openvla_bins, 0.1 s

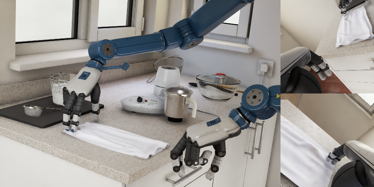R -205 101 1631, -7 97 25, -48 19 -86, 134, tips 21 -11 177, 34 145 178, 9 144 178, -14 57 94, -30 56 85. L 163 226 1302, -17 94 30, 99 17 3, 60, tips 21 -26 177, 34 -107 178, 9 -107 178, -14 -57 94, -30 -55 85. Camera 532, 8 -97 -24

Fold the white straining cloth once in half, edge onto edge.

128 125 126 128 128 128 251 128 128 128 128 128 128 128 128 128 128 128 128 128 128 128 128 128 128 128 128 128 113 128 128 128 128 128 128 128 128 128 128 128 128 128 128 128
